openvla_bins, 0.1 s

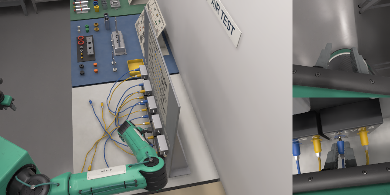R 17 254 1484, 53 48 70, 19 74 -65, 14. L -745 57 1526, 4 43 90, 99 11 -10, 40. Base. Camera 1355, 0 -65 -76

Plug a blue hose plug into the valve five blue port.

128 128 128 128 128 128 1 128 128 128 128 128 128 92 128 128 128
